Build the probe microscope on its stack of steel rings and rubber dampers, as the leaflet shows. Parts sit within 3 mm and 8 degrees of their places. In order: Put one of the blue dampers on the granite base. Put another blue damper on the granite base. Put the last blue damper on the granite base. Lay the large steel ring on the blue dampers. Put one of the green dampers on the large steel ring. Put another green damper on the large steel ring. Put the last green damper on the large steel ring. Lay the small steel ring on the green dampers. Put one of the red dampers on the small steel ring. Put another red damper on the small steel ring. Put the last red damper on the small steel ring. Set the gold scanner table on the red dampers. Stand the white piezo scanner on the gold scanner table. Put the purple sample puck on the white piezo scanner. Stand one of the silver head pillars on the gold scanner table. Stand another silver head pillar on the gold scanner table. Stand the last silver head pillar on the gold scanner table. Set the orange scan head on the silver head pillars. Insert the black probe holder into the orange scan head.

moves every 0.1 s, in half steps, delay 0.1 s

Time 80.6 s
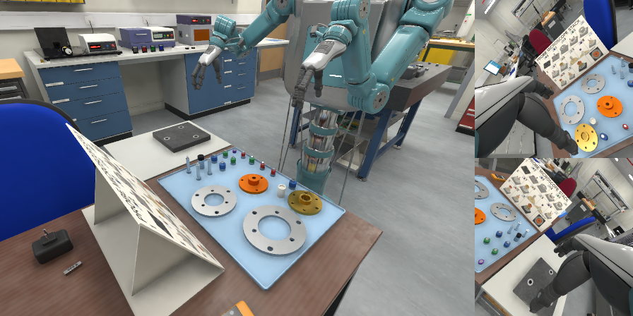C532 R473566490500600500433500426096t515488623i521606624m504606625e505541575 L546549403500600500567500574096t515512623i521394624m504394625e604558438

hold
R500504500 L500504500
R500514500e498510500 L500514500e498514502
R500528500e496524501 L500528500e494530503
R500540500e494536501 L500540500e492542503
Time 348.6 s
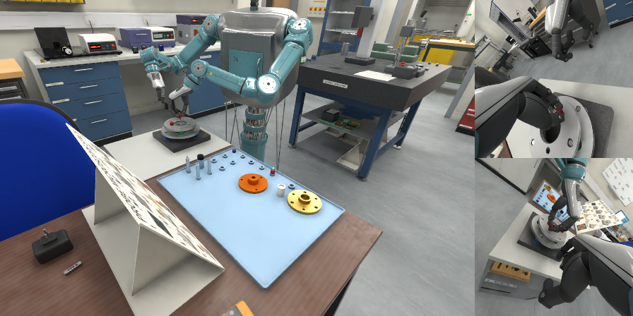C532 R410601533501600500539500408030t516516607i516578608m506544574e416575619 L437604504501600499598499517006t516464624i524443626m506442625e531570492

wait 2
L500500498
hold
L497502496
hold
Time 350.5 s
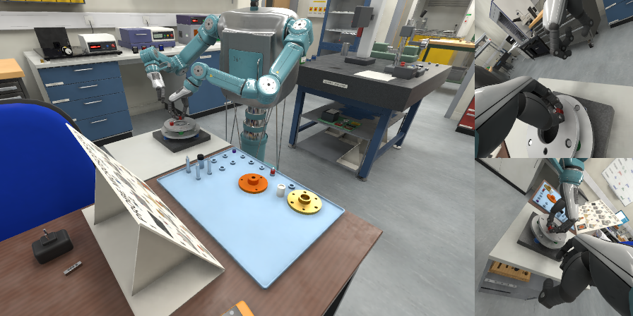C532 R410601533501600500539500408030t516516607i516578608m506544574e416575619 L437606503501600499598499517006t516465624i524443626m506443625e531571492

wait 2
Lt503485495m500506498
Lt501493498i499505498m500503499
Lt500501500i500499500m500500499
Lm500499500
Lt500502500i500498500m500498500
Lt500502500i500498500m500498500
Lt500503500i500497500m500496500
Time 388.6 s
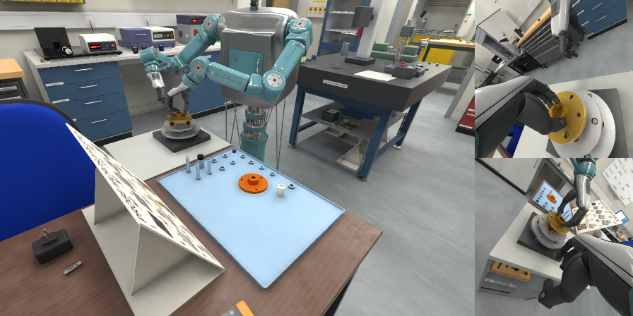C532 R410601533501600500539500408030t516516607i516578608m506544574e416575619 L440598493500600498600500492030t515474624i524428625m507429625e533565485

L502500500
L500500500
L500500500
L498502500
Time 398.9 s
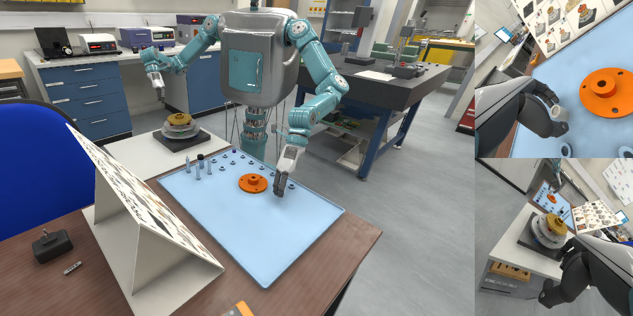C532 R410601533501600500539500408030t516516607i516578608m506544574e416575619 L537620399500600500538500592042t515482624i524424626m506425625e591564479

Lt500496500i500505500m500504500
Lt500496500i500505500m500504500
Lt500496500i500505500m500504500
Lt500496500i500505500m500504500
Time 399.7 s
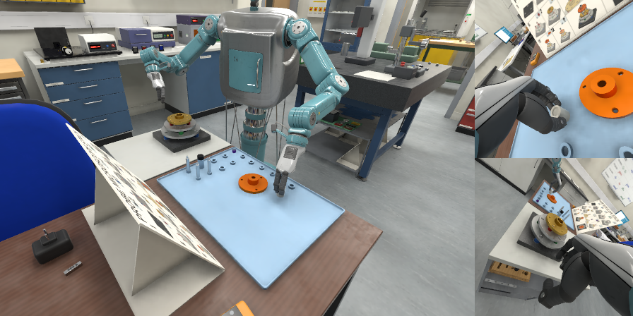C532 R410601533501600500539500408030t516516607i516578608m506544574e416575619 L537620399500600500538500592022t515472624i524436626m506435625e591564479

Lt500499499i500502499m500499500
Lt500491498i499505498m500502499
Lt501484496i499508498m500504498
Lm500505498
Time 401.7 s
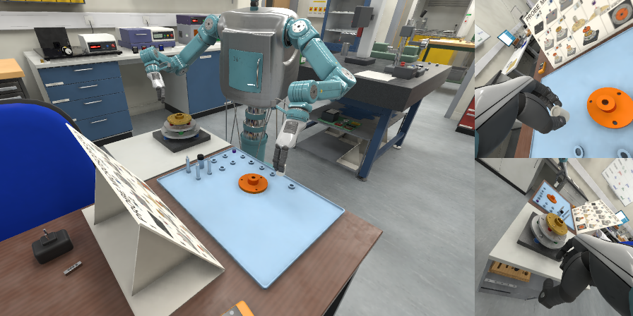C532 R410601533501600500539500408030t516516607i516578608m506544574e416575619 L535599402500600499539500592018t515470624i524438626m506437625e595557476

L470446529502518500500
L461460536500520500500
L452478546500520500500
L447492552500520500500
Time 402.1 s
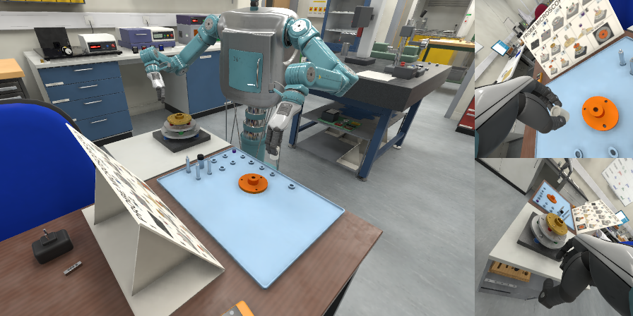C532 R410601533501600500539500408030t516516607i516578608m506544574e416575619 L528589407500600499550500587018t515470624i524438626m506437625e595555475

L446498555502520500500
L444498557502520500500
L438498558500522500500
L436500558500522500500
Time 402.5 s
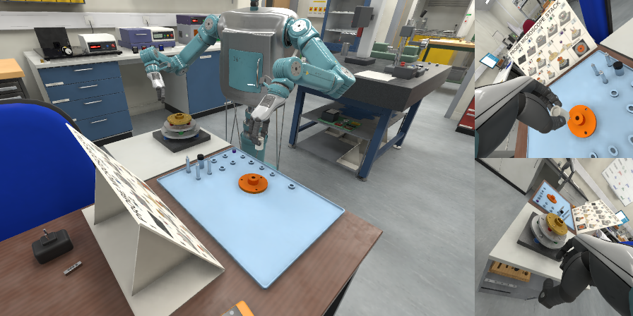C532 R410601533501600500539500408030t516516607i516578608m506544574e416575619 L517588419501600500562500579018t515470624i524438626m506437625e592557475

L436500556500522502500
L438498556502522502500
L438498558502524500500e467506493
L438496560500524500500e465504493
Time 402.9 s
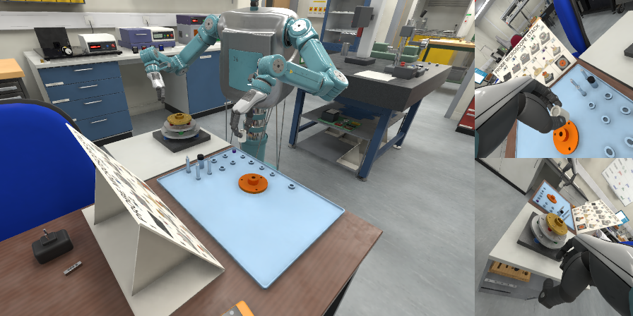C532 R410601533501600500539500408030t516516607i516578608m506544574e416575619 L504588431500600500574500568018t515470624i524438626m506437625e586560474

L440498560500524500500
L438498560500524500500
L436498560500522500500i498511496
L434498558500522502500
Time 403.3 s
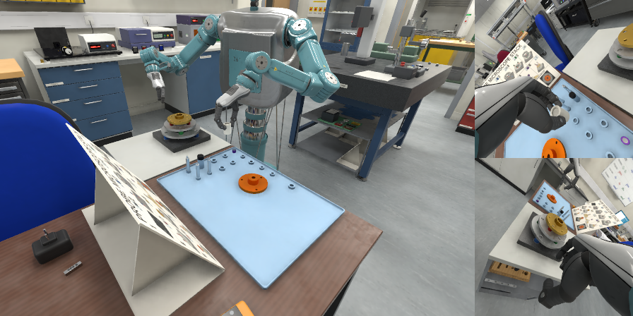C532 R410601533501600500539500408030t516516607i516578608m506544574e416575619 L491587444501600500584500554018t515470624i524438626m506437625e578561473

L438500560502522502500
L440500560502522500500
L442500559500522500500
L442500559500522500500
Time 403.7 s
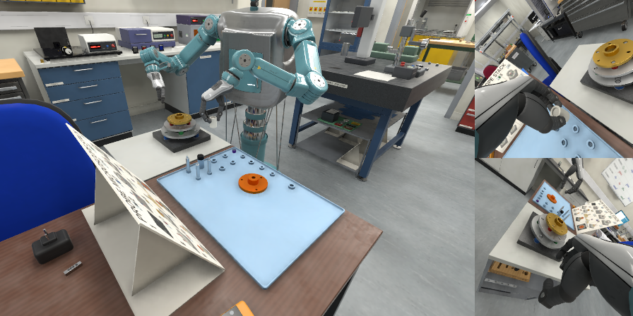C532 R410601533501600500539500408030t516516607i516578608m506544574e416575619 L478587456501600500592499540017t515471624i524439625m506437625e567563474

L444500557500522502500
L444500555500522502500
L445500553500520500500
L445498553500520500500
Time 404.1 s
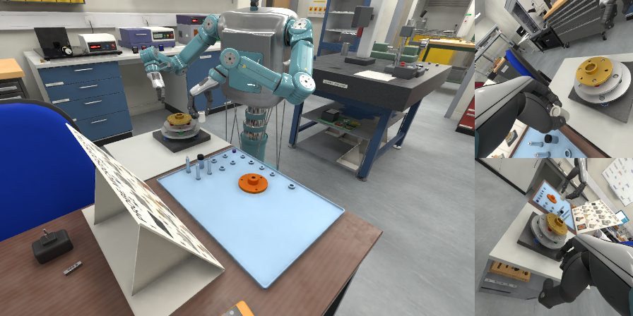C532 R410601533501600500539500408030t516516607i516578608m506544574e416575619 L465587468500600500597500524017t515471624i524439625m506437625e557564475

L447498550500520500500
L449500548500518500500
L452500546500516502500
L454502543500512502500
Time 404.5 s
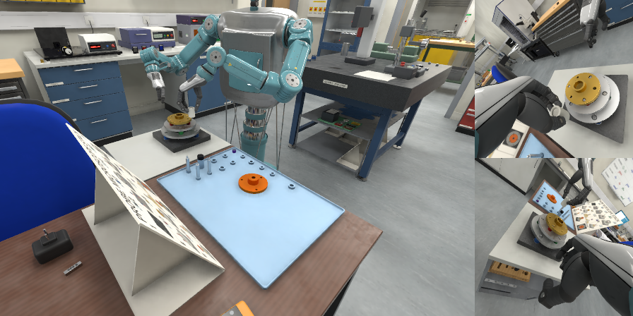C532 R410601533501600500539500408030t516516607i516578608m506544574e416575619 L454587479501600500599499510017t515471624i524439625m506437625e546563478

L456500541
L459502538500502500500
L463506536
L469510533
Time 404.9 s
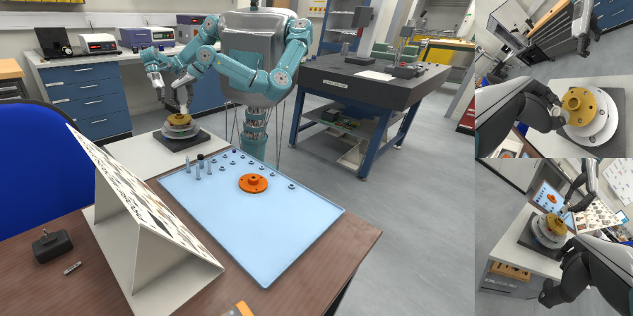C532 R410601533501600500539500408030t516516607i516578608m506544574e416575619 L445587487500600500600500505017t515471624i524439625m506437625e537563482

L472512530
L479510521
L489504510
hold
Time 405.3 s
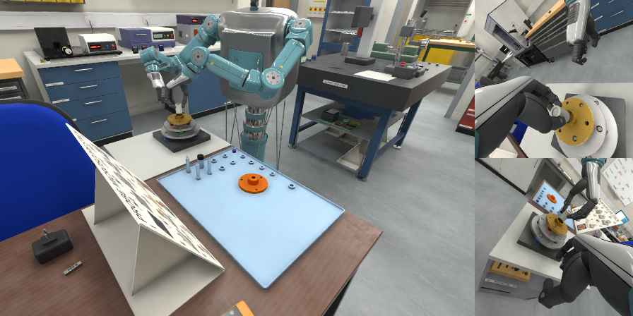C532 R410601533501600500539500408030t516516607i516578608m506544574e416575619 L439590493500600500600500505017t515471624i524439625m506437625e531563485

hold
Lt503481494m500507498
L500504500
L502506500
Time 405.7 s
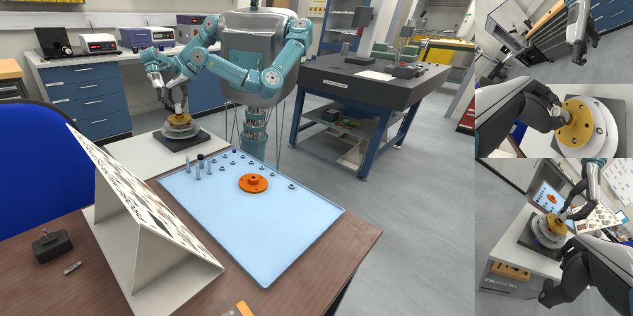C532 R410601533501600500539500408030t516516607i516578608m506544574e416575619 L439590494500600500600500505017t515470624i524439625m506437625e531563485

L502508500
L502506500
L500506500
L500506500
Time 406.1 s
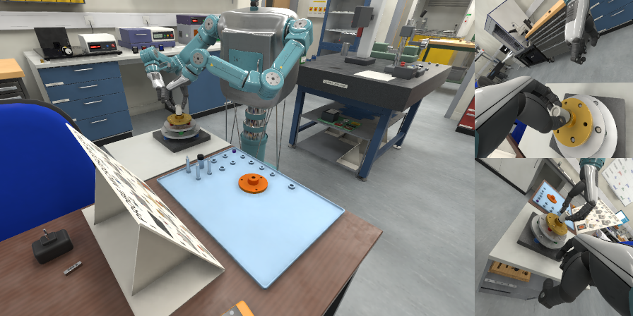C532 R410601533501600500539500408030t516516607i516578608m506544574e416575619 L439591494500600500600500505017t515470624i524439625m506437625e532564486

L500508500
L500508500
L500506500
L500506502
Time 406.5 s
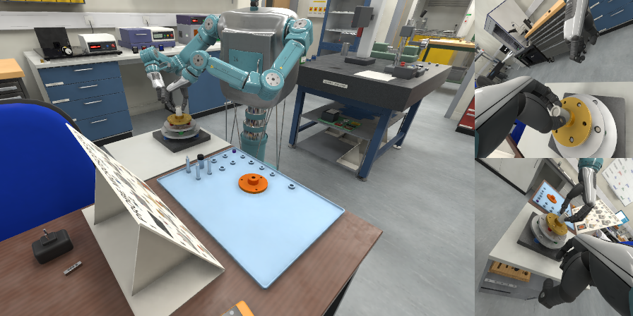C532 R410601533501600500539500408030t516516607i516578608m506544574e416575619 L439593494500600500600500505017t515470624i524439625m506437625e532565486

L500506502
L500506502
L500506500
L500508500
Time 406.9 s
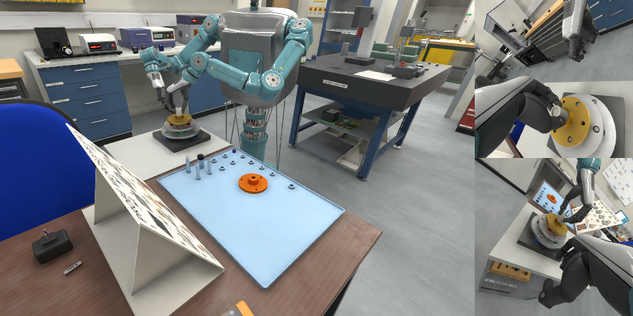C532 R410601533501600500539500408030t516516607i516578608m506544574e416575619 L439594494500600500600500505017t515470624i524439625m506437625e532565486

L500506500
L500506500
L500506500
L500506500
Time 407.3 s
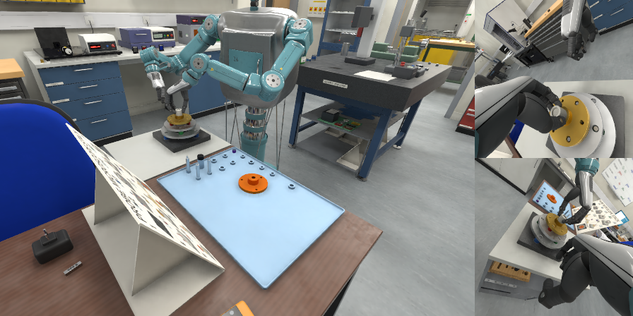C532 R410601533501600500539500408030t516516607i516578608m506544574e416575619 L439596494500600500600500505017t515470624i524439625m506437625e532566486

hold
hold
L500500500
hold
hold
hold
L500500500
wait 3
Lt502487496i498508498m500505498
Lt501496499i499502499m500502499
Lt500501500i500499500m500499500
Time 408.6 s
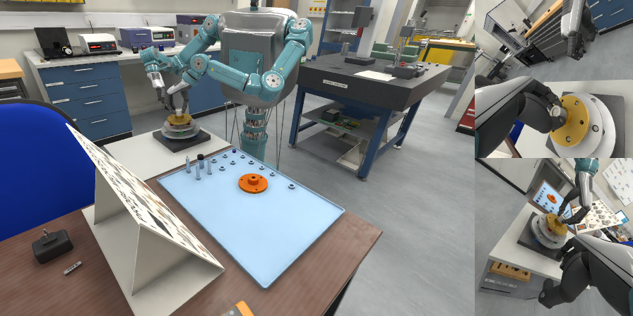C532 R410601533501600500539500408030t516516607i516578608m506544574e416575619 L439596494500600500600500505018t515471624i524439625m506437625e532566487

Lt500501500i500499500m500498500
Lt500502500i500498500m500498500
Lt500502500i500498500m500497500
Lt500506500i500492500m500494500
Lt500509500i500488500m500490500
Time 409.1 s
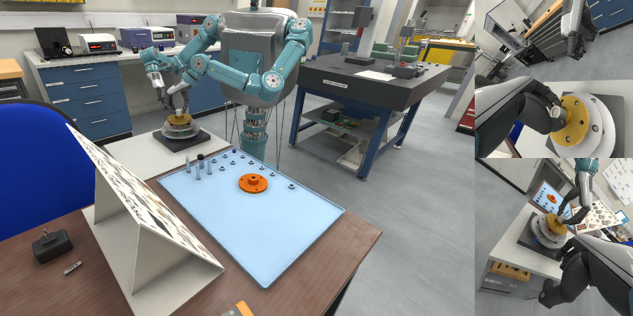C532 R410601533501600500539500408030t516516607i516578608m506544574e416575619 L439596494500600500600500505024t515474624i524436626m506434625e532566487

Lt500507500i500490500m500492500
hold
hold
Li499500500
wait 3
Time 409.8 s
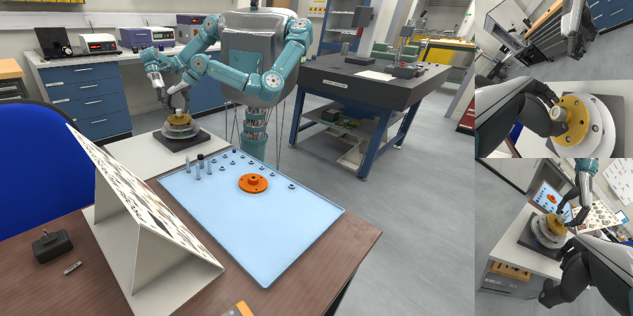C532 R410601533501600500539500408030t516516607i516578608m506544574e416575619 L439596494500600500600500505042t515482624i523425626m506425625e532566487

hold
L500496500
L500488500
L500480500
L500478500
L502480500
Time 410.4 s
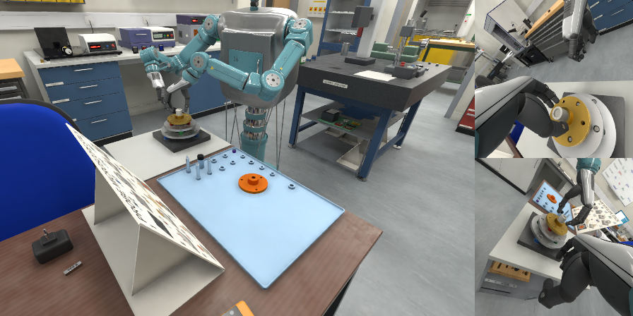C532 R410601533501600500539500408030t516516607i516578608m506544574e416575619 L439593494500600500600500505042t515482624i523425626m506425625e532565486

L506486497
L511492492t500497500i500504500m501503500
L515494492t500495500i500506500m501505500
L517494491t500495500i500506500
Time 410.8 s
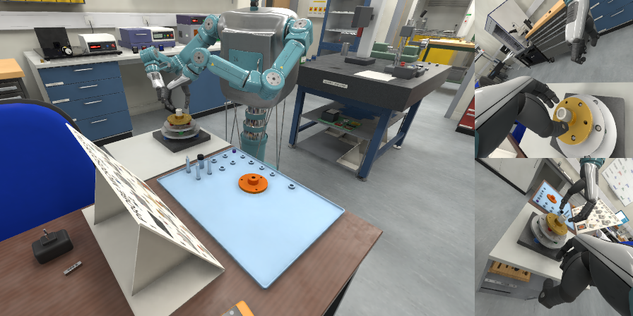C532 R410601533501600500539500408030t516516607i516578608m506544574e416575619 L440590493500600500600500505041t515481624i523425626m506425625e533564485

L517496491t500495500i500504500m500505500
L519496491m500501500
L523498489500496500500t500492498i500505499m499504499
L523498489500492500500t500499500i500502500m500501500
